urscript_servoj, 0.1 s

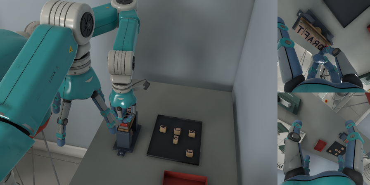R joints 102 10 -47 84 95 -115 6, 348 66 323, 0 0 -100, 0 100 0, 126, tips 0 -73 123, 72 0 123, 0 72 123, -72 0 123. L joints 63 84 -64 139 -92 81 82, 310 304 117, 0 0 -100, 98 21 0, 0, tips 0 5 122, 99 0 106, 0 -7 123, 17 0 87. Torso joints 404. Camera 644 -274 704, -35 73 -58, 90 44 0
servoj([1.7727, 0.1789, -0.8205, 1.4613, 1.6506, -2.0100, 0.1106]) # right
rq_move(0) # right
set_thumb([0.000, -0.073, 0.123]) # right
set_index([0.072, 0.000, 0.123]) # right
set_middle([0.000, 0.072, 0.123]) # right
set_ring([-0.072, 0.000, 0.123]) # right
servoj([1.0989, 1.4729, -1.1221, 2.4304, -1.6141, 1.4128, 1.4302]) # left
rq_move(255) # left
set_thumb([0.000, 0.005, 0.122]) # left
set_index([0.099, 0.000, 0.106]) # left
set_middle([0.000, -0.007, 0.123]) # left
set_ring([0.017, 0.000, 0.087]) # left
set_torso([0.404])

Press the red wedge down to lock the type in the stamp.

servoj([1.1023, 1.4734, -1.1197, 2.4292, -1.6089, 1.4153, 1.4294]) # left
rq_move(175) # left
set_thumb([0.000, 0.028, 0.123]) # left
set_index([0.040, 0.000, 0.125]) # left
set_middle([0.000, -0.035, 0.121]) # left
set_ring([-0.024, 0.000, 0.121]) # left
